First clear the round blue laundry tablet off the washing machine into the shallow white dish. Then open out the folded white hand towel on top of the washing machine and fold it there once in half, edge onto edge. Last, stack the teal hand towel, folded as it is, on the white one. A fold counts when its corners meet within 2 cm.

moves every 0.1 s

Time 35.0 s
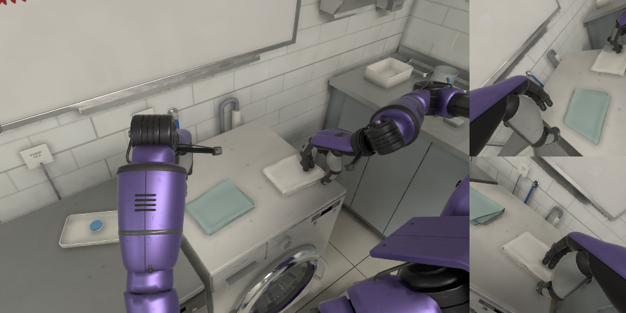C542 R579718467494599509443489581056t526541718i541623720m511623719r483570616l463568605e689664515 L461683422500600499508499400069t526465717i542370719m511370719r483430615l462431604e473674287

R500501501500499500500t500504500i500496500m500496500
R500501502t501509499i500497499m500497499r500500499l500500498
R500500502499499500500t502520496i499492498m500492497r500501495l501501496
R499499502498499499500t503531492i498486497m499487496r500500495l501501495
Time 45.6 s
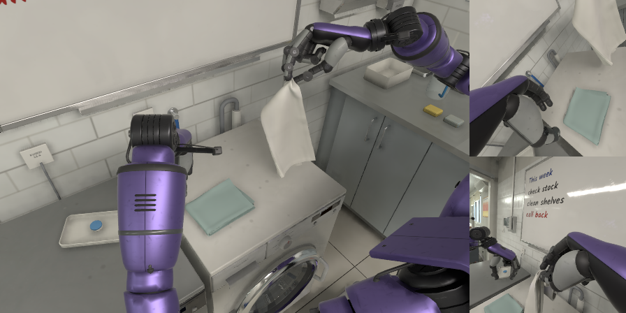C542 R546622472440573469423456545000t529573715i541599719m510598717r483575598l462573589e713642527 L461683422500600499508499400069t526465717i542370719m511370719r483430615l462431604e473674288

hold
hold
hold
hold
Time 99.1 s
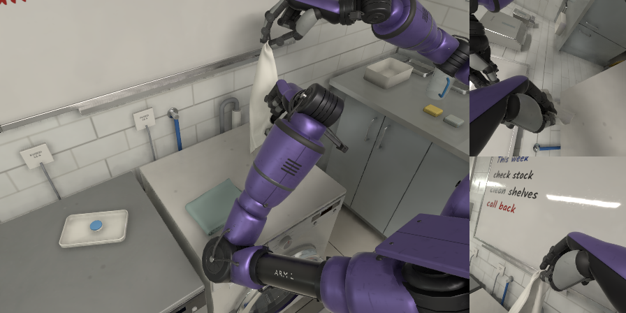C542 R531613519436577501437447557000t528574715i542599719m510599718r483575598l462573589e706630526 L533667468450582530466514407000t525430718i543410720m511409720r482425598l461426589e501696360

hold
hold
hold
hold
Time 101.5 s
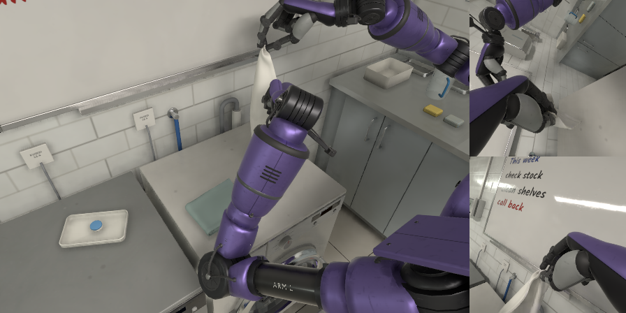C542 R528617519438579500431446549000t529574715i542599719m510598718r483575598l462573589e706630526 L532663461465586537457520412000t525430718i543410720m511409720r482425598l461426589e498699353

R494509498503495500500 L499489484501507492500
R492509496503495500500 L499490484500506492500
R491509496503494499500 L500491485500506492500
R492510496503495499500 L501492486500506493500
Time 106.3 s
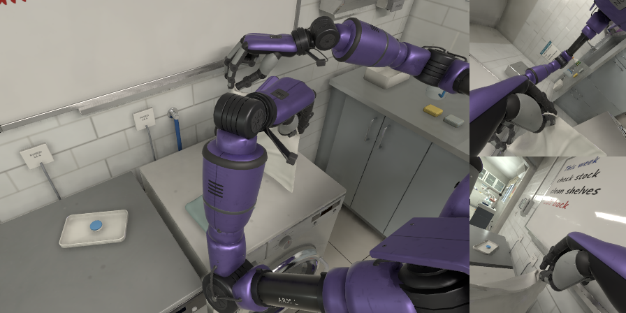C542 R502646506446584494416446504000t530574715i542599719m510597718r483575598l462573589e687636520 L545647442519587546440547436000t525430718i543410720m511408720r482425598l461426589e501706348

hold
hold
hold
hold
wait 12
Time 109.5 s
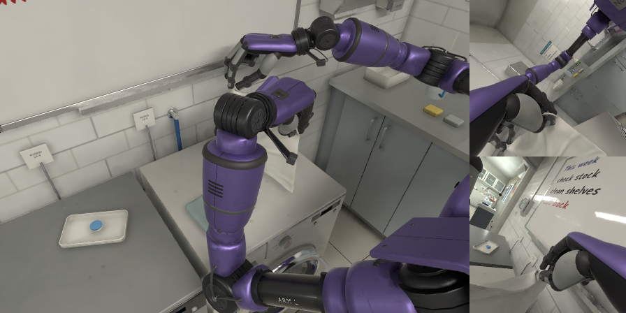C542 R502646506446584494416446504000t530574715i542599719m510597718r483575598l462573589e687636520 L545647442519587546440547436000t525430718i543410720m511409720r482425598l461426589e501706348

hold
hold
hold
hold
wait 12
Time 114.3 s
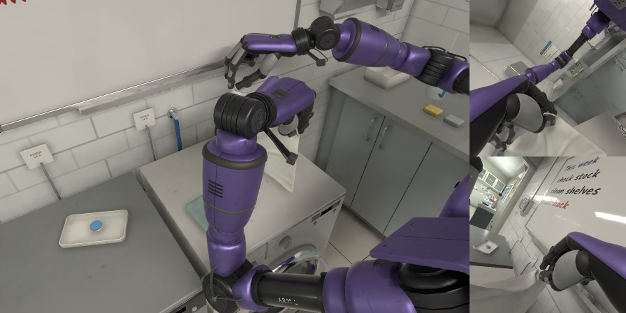C542 R502646506446584494416446504000t530574715i542599719m510597718r483575598l462573589e687636520 L545647442519587546440547436000t525430718i543410720m511409720r482425598l461426589e501706348

hold
hold
hold
hold
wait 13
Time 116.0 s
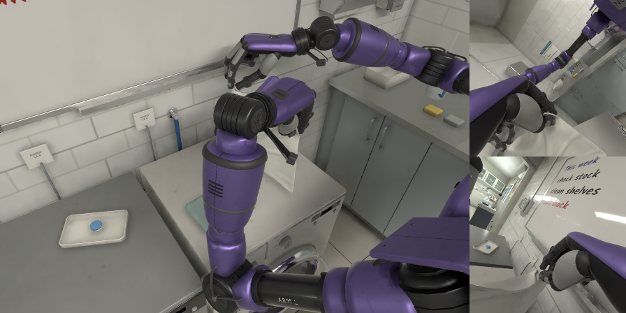C542 R502646506446584494416446504000t530574715i542599719m510597718r483575598l462573589e687636520 L545647442519587546440547436000t525430718i543410720m511409720r482425598l461426589e501706348

hold
hold
hold
hold
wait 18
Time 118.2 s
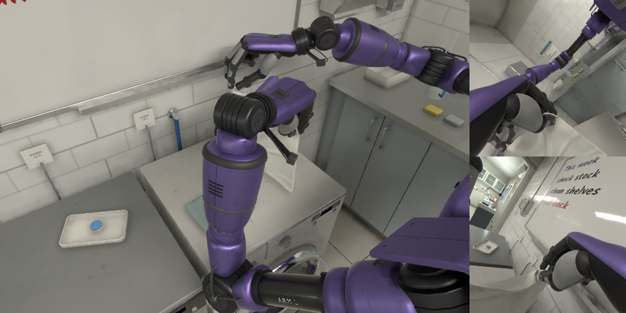C542 R502646506446584494416446504000t530574715i542599719m510597717r483575598l462573589e687636520 L545647442519587546440547436000t525430718i543410720m511409720r482425598l461426589e501706348

hold
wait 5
R499499497 L500499497
R497499495 L498499495
R495499493 L495499493e498500491
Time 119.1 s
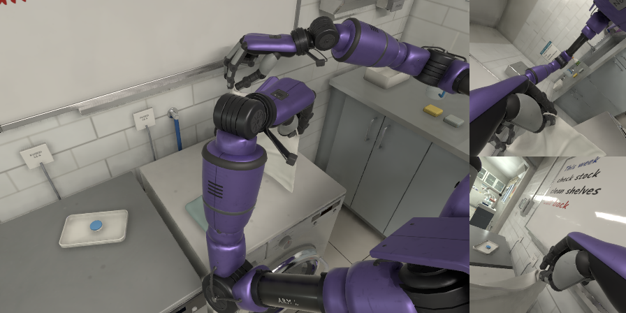C542 R501646505446584494416446504000t530574715i542599719m510597717r483575598l462573589e686636520 L545647442519587546440547436000t525430718i543410720m511409720r482425598l461426589e501707347

R494499492 L494499492e493498484
R492500491 L492499490e488496478
R490503491 L491501489
R488504490 L488501488500500500500
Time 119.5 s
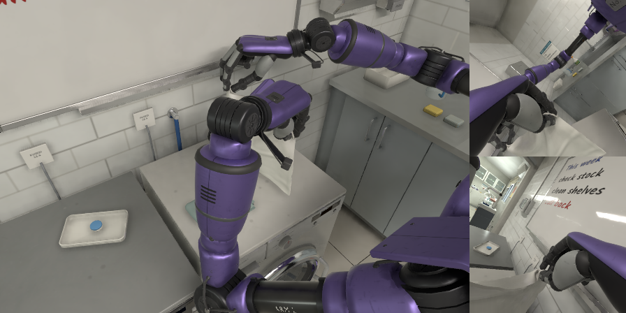C542 R497647502447584494415447504000t530574715i542599719m510597717r483575598l462573589e682635518 L541647438519587546439547436000t525430718i543410720m511409720r482425598l461426589e497705339

R488504489500500500500 L488502488
R488505488 L488502487499500500500
R488506488501501500500 L489504486
R487508488 L489505487
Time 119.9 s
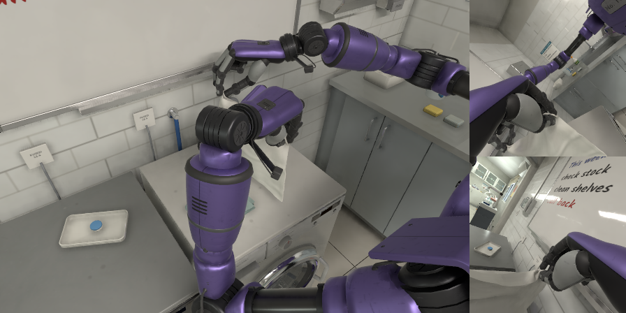C542 R492649498447585494415448504000t530574715i542599719m510597717r483575598l462573589e676636515 L536648433519587546440547436000t525430718i543410720m511409720r482425598l461426589e496707333

R487509490501500500500 L489507487498500501500
R488511490 L489511488
R489513491501500500500 L491514490498499501500
R494514493t500527489 L496516494497499501500
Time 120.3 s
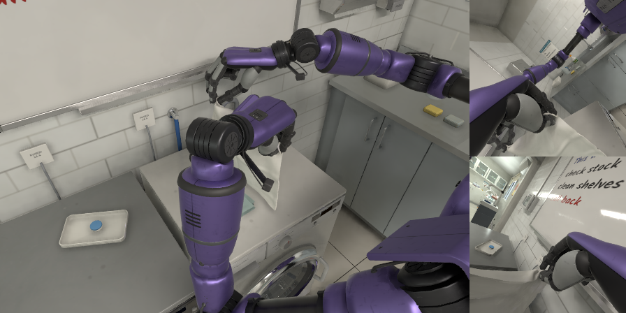C542 R486654495449586494414449504000t530574715i542599719m510597717r483575598l462573589e670637511 L531653428518587545440546435000t525430718i543410720m511409720r482425598l461426589e496710325

R499514497500500500500 L502515498497500501500e505506499
R507514502500500499500e499508499 L509514503497500501500
R512514506 L512514506497500502500
R513513506501500499500 L513513507
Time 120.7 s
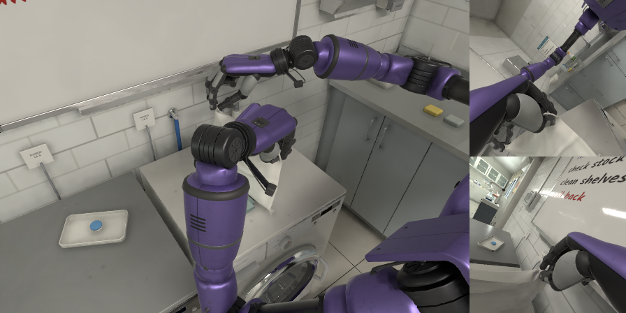C542 R487662495450586495413450504000t530574715i542599719m510597717r483575598l462573589e672640512 L533661429517590541440542432000t525430718i543410720m511409720r482425598l461426589e498712324

R513513506500500498500 L515512507499500501500
R513513505500500498500 L514512507498499501500
R513512506500500497500 L514511507
R513512507500499497500 L514510507499500501500e510506508
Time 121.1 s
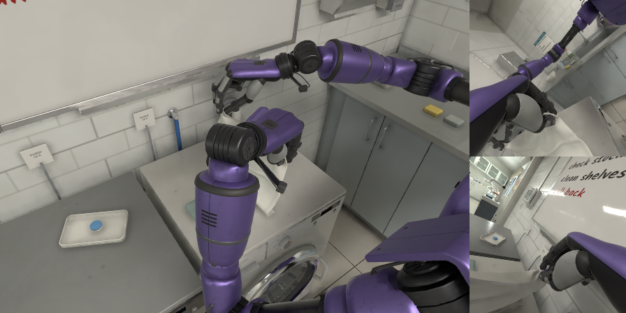C542 R492668499452587496412452504000t530573715i542599719m510597717r483575598l462573589e676643514 L539667432515591538439539431000t525430718i543410720m511409720r482425598l461426589e500714325

R513511507501499497500 L514510507499500501500
R513511507 L514510508499500501500
R514511507500500497500 L515511508499500501500
R514511508 L515510508499500501500
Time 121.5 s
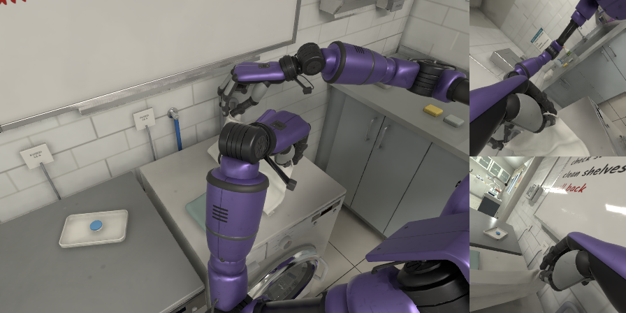C542 R498673503454589496411454503000t530573715i542599719m510597717r483575598l462573589e681645516 L544673436513593535439536429000t525430718i543410720m511409720r482425598l461426589e502716328

R513510508500500497500 L515510508499499501500
R513512507 L514510508499499501500
R513512507501499497500e502503500 L514510507499500500500e511507509
R513513507 L513510507499500500500
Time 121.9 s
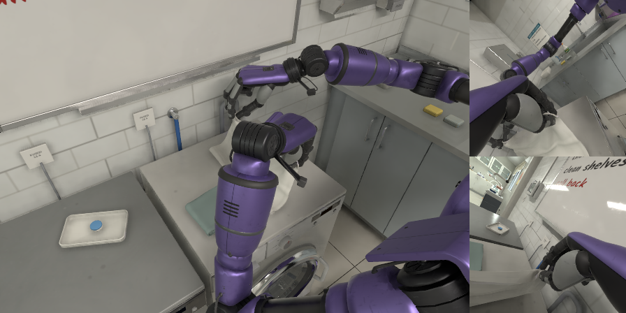C542 R503678506456590496410456503000t530573715i542599719m510597717r483575598l462573589e686646518 L549677439511594532439532428000t525430718i543410720m511409720r482425598l461426589e505717331

R512511507500500498500 L513511508
R513512506500500497500 L514512508499500501500
R512512507 L513512508
R512513507500500498500 L513511508499499501500
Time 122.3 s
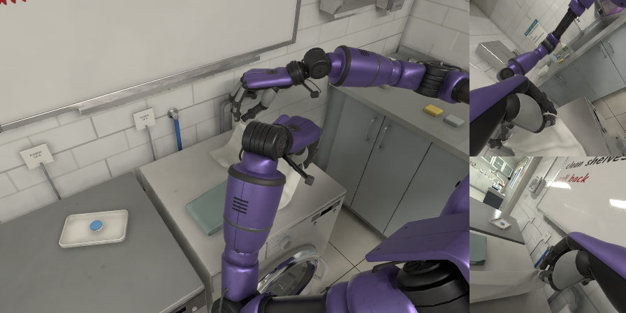C542 R509685510459591497409459502000t530573715i542599719m510597717r483575598l462573589e690648520 L555684444511595529439529427000t525430718i543410720m511409720r482425598l461426589e508719333

R513514506500500497500 L513511507
R513513506 L514512507499500501500
R512511506501499498500 L513511506e511507506
R507507503 L508506504
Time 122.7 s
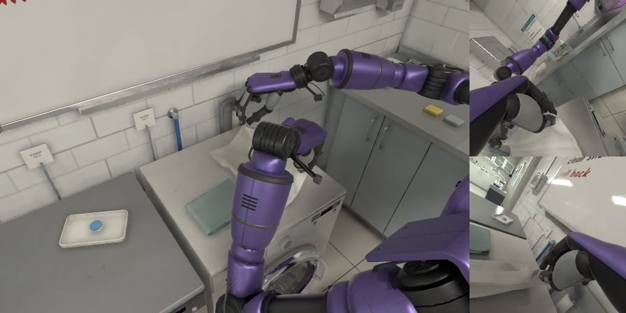C542 R514691514461592498408461502000t530573715i542599719m510597717r483575598l462573589e695651521 L561690447509596527439526425000t525430718i542410720m511409720r482425598l461426589e511720336

R502501500500500499500
hold
hold
hold
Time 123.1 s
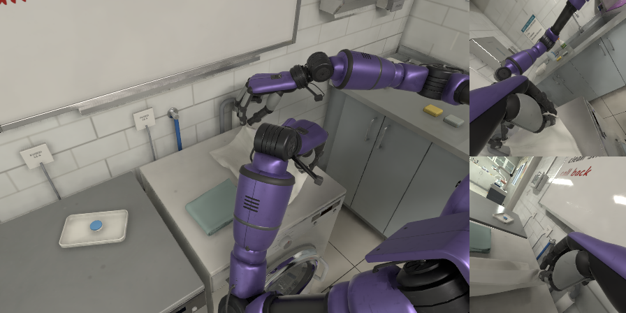C542 R514691514462592497408462502000t530573715i542599719m510597717r483575598l462573589e695651521 L561690448509596528439527426000t525430718i542410720m511409720r482425598l461426589e512721335

hold
hold
hold
hold
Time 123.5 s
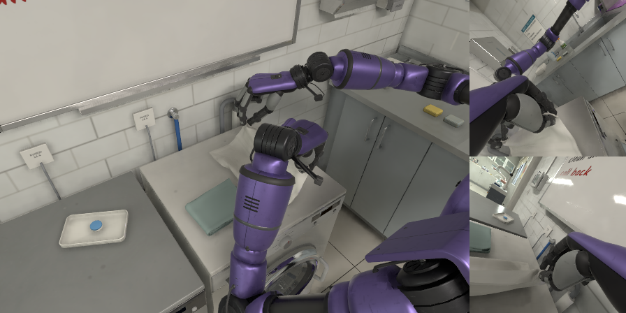C542 R514692514462592497408462502000t530573715i542599719m510597717r483575598l462573589e695651521 L561690448509596528439527426000t525430718i543410720m511409720r482425598l461426589e512721335

hold
hold
hold
hold
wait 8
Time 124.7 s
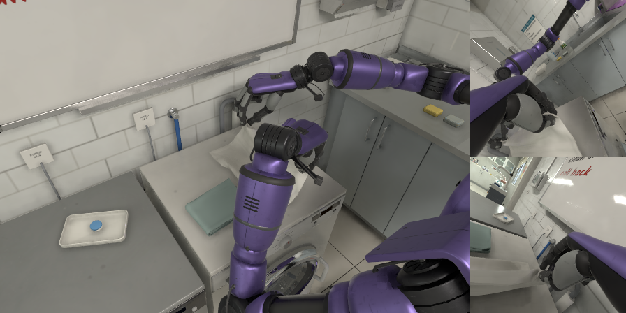C542 R514691514462592497408462502000t530573715i542599719m510597717r483575598l462573589e695651521 L561690448509596528439527426000t525430718i543410720m511409720r482425598l461426589e512721335

hold
hold
hold
hold
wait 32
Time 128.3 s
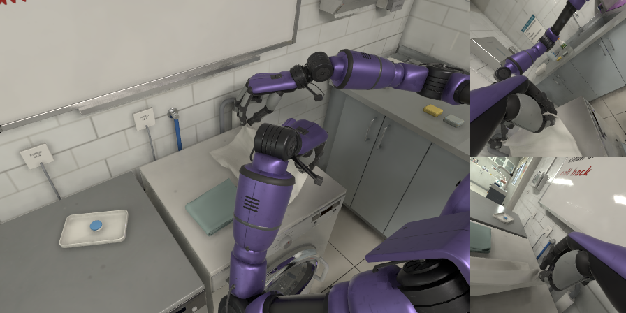C542 R514691514462592497408462502000t530573715i542599719m510597717r483575598l462573589e695651521 L561690448509596528439527426000t525430718i543410720m511409720r482425598l461426589e512721335

hold
hold
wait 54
R503500500500500499500 L503501501499500500500
R505502501 L505503502
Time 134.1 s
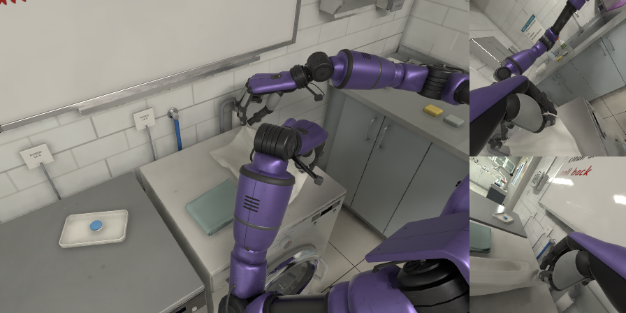C542 R515692514462593497407462502000t530573715i542599719m510596717r483575598l462573589e695650521 L561691448510596527439527426000t525430718i543410720m511409720r482425598l461426589e512721336

R507504503500500499500 L507505504499499501500
R510506504e498503499 L509506505499499501500
R511508506500500498500 L512508507498500501500
R513510508501500497500 L514510509498500501500
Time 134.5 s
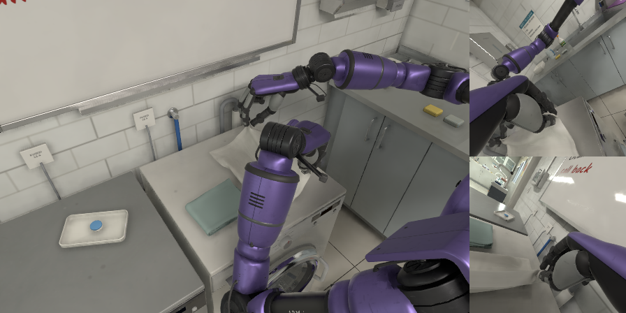C542 R518694517464593498407464502000t530573715i542599719m510596717r483575598l462573589e698650522 L565694450508597524439524424000t525430718i543410720m511409720r482425598l461426589e513721338

R514512508 L515511509498499501500
R513510508500499498500 L514511509499499501500
R514509508500499497500 L515511509499500501500
R514510507500500497500 L515511508499500501500e511504511
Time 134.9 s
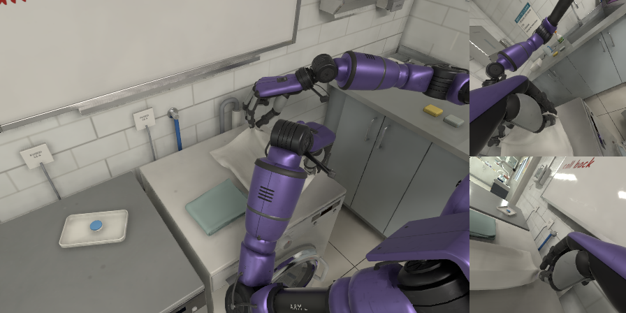C542 R523699521466594498406466501000t530573715i542599719m510596717r483575598l462573589e702652523 L570699454506598521439520423000t525430718i543410720m511409720r482425598l461426589e516722343

R513512507501500497500 L515511508499499501500
R514512508501500497500 L516511509499500501500
R514510508500500497500 L515511509498500501500
R514510507500500497500e498503499 L514511509
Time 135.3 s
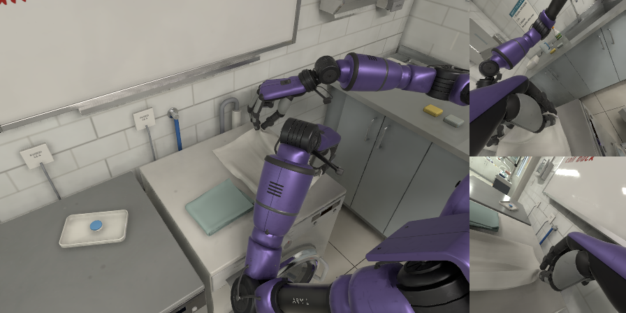C542 R530705525470595499405470501000t530573715i542599719m510596717r483575598l462573589e706653523 L577705459504599516439515422000t525430718i542410720m511409720r482425598l461426589e520723348

R513511507 L515511508499500501500
R513510508501500498500 L515511508499499501500
R514510508501500497500 L516510509499499501500
R514509507500500497500 L515510509
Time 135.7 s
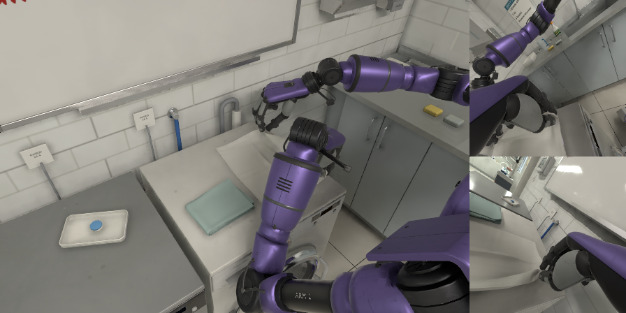C542 R536710529473596500404473500000t530573715i542599719m510596717r483575598l462573589e710654524 L583711463503599513440512421000t525430718i542410719m511409720r482425598l461426589e524723352

R512508506500500497500 L513509508500500500500
R510507506 L511507506500500500500
R508504504 L509504504500500500500
R506503502 L506503503e496497500
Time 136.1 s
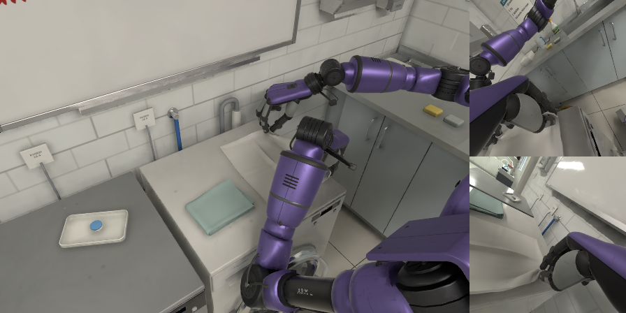C542 R540714532475597500403475500000t530573715i542599719m510596717r483575598l462573589e713655525 L587714466502599511440510421000t525430718i542410719m511409720r482425598l461426589e526724355

R503500500500500499500
hold
hold
R501499498
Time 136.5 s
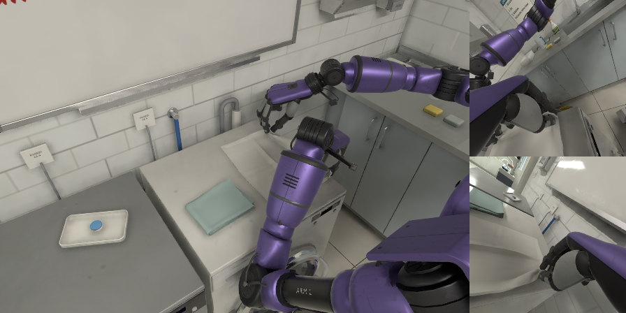C542 R541714532475597500403475500000t530573715i542599719m510596717r483575598l462573589e713655525 L588715467502599511440510421000t525430718i542410719m511409720r482425598l461426589e525723354

hold
hold
hold
hold
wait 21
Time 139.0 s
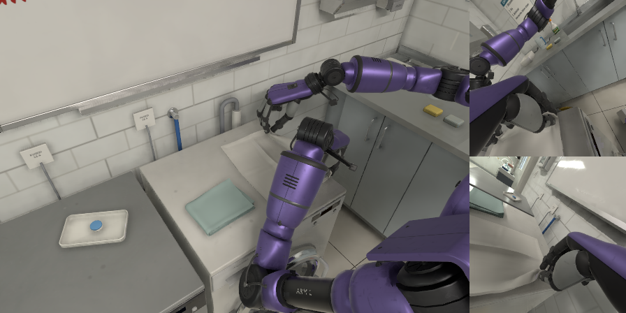C542 R541714532476597500403476501000t530573715i542599719m510596717r483575598l462573589e713655525 L588715467502599512440511421000t525430718i542410719m511409720r482425598l461426589e525723354

hold
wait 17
R500500498 L501501499
R499502498r499500500 L501503499t505462485
R499502498t499518493i497489497m500493497r499499503l501499503 L500503499t504473490i496509496m499511493r500501503l501501503
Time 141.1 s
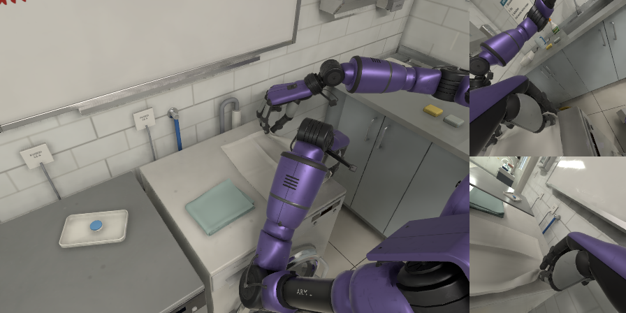C542 R540715532476597500403476500000t530573715i542599719m510596717r482575598l462573589e712655524 L588716467502599512440510421000t525430718i542410720m511409720r482425598l461426589e525723354

Rt497501499i499498499m501501500r500499507l502497509 L500502499t502488496i498502498m500504497r500502506l502504508
Rt496481502i500512501m501515502r501494512l501498509 L502500499t501508499i500484502m500489499r500504514l502506511
R502498499t496488502i500504500m501507502r500496513l501497511 L503499500t501502500i500496500m501497499r500502508l501503510
R503496500t497479502i500512501m501514502r500498509 L503497501t501512500i499489499m500489499l501501506
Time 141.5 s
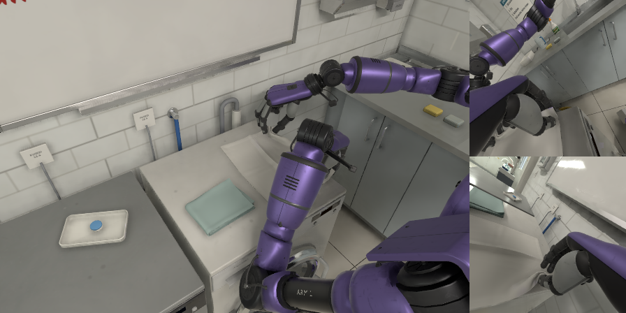C542 R540715532476597500403476500021t526559717i541606719m511606719r483570612l463569601e712655524 L588716467502599512440511421005t526433717i542401720m511402719r482429610l462432601e525724353

R504495501t499493500i500503500m500503500r500500504l501498505 L504496502t500505501i499498499m500496500r500500504l501500503
R505492502t500489500i500511500m500511500r500500502 L506492502t500512500i500488500m500488500r500502505l501500503e496492508
R506489502t501499500i500502500m500501500l500500501 L506489502t500504500i500497500m500497500r500500504e491488510
R505485501500501499500t501492500i500509500m500509500 L504484502499499501500t500510500i500490500m500490501r500500503
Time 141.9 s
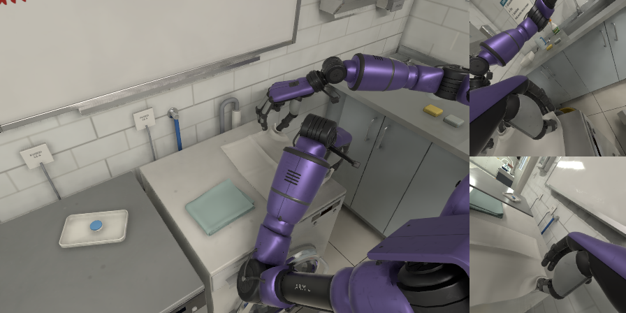C542 R542712534475597500403475501039t526549718i541614719m511614719r483570615l463568604e714654525 L590713468501599511440510421024t526443718i541393719m511393719r483429614l463432604e524721357

R504483499500502499500t500497500i500503500m500503500e491491500 L504479502498497500500t500503500i500498500m500498500e490481518
R504477499500504498500t500489500i500511500m500511500 L504472502498495500500t500511500i500489500m500490500e484473522
R506472501500506497500t500486500i500514500m500514500 L502467501497493500500t500516500i500485500m500485500e479465524
R509473501500507496500 L499467500497491500500t500518500i500482500m500482500e483468522
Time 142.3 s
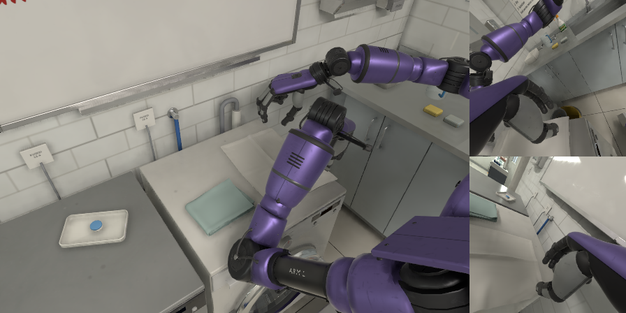C542 R545702534478598501403478508066t526536718i541628719m511629719r483570615l463568604e715647526 L591701469500600507448506415053t526458718i541378719m511378719r483429616l463432604e517709366

R509474501500508497500t500499500i500501500m500501500 L494469500497489500500t500501500i500499500m500499500e484471517
R510477501500509497500t500499500i500499500m500499500 L489473499497488499500t500502500i500498500m500498500
R511478502500509496500t500503500i500497500m500497500 L483475499497488500500t500501500m500499500e482473507
R513479503500509496500 L479479498497487500500e470465500
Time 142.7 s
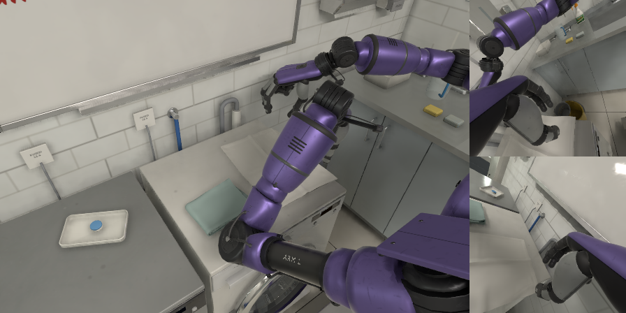C542 R549692536482598504404482523067t526535718i541628719m511629719r483570615l463568604e717640528 L585690469500600502465502406062t526462718i541374719m511373719r483429616l463432604e511697373

R513481504499510496500t500503500i500497500m500497500 L475482498498485500500t500501500i500499500m500499500e469467496
R512487503499508496500t500506499m500497499r500501499l501500499 L477488497498487500500i500501500m500501500e475476492
R509491502500506497500t500501500m500498500r500501500l501500500 L482492497499491500500e478479490
Rt500507499i500496499m500496499r500501498l500500498 L490495498499496500500
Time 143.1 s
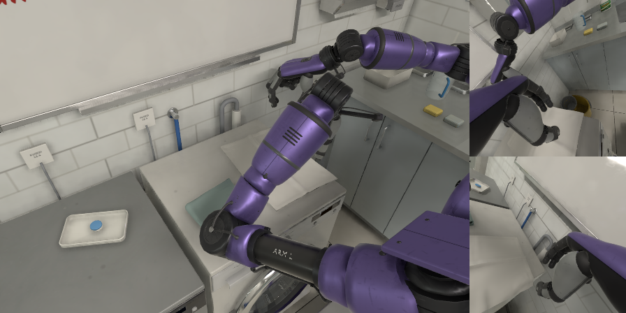C542 R554687538485599505407485535060t526539717i541625719m511626719r483571615l463568604e719635528 L576685468500600500483500402062t526462718i541374719m511374719r483430616l463432604e499684370

Rt500498501i500501500m500500501r500500501l500500501
R500500499i500501500m500501500 L501500499
Rl500500501
hold
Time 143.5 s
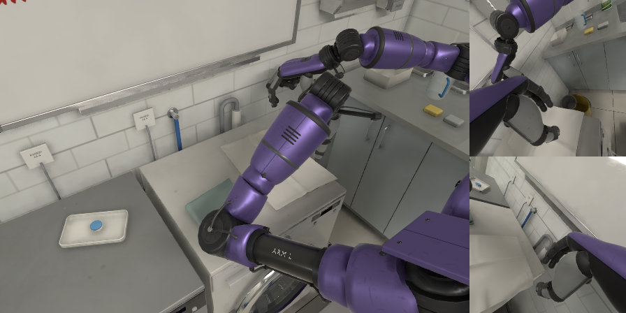C542 R554687538486599505407485534061t526538718i541626719m511626719r483570616l463568605e718634528 L575685468500600500482500402062t526462718i541374719m511374719r483429616l463432604e498683370

hold
L495499499500498500500t500503500i500497500m500497500
L488500499500496500500t500504500i500495500m500496500
L479502499500494500500t500509500i500491500m500491500
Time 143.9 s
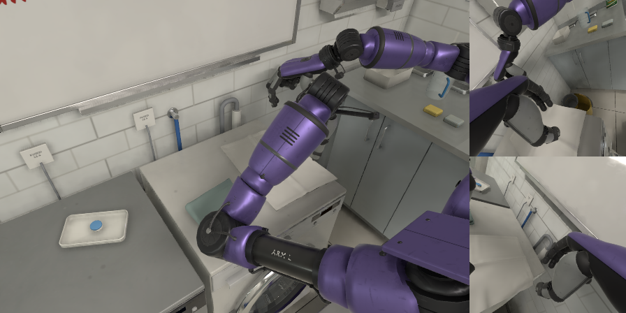C542 R554687538486599505407485534061t526538718i541626719m511626719r483570616l462568604e718634528 L572686468500600500486500401069t526465718i541371719m511370719r483429616l463432604e497683369

L472504498500491500500t500503500i500497500m500497500
L467506499500489500500t500509500i500491500m500491500
L465508499500489500500t500503500i500497500m500498500
L464510500500488501500t500511500i500489500m500490500
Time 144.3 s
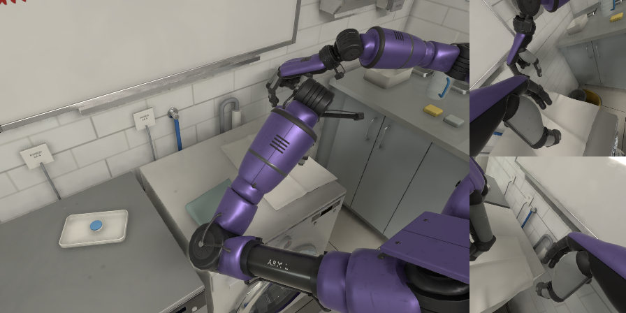C542 R554687538486599505407485534061t526538718i541626719m511626719r483570616l462568604e718634528 L557689467501600500503500400084t526473718i541363719m511363719r483429616l463432604e493685361

L465511501500488501500t500503500i500498500m500498500
L466512502500488501500t500510500i500491500m500490500
L468513502500488501500t501502500i500498500m500498500
L469514503500488502500t501510500i500490500m500490500
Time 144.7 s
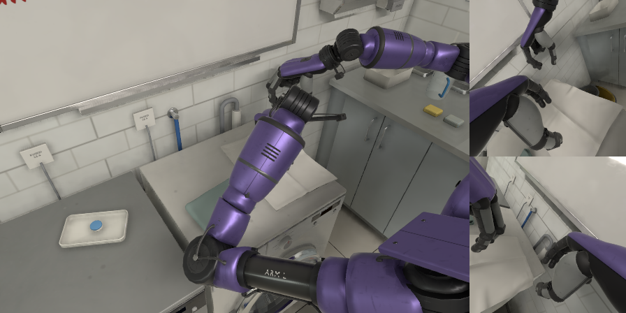C542 R554687538486599505407485534061t526538718i541626719m511626719r483570616l462568604e718634528 L542695468502600500521500402100t526481718i541355720m511355719r483429616l463432604e490687353

L470515504500488502500t500503500i500497500m500498500
L469516506500487502500t500510500i500490500m500490500
L468519508500487501500t500503500i500497500m500497500
L470523508500487501500t500511500i500490500m500489500
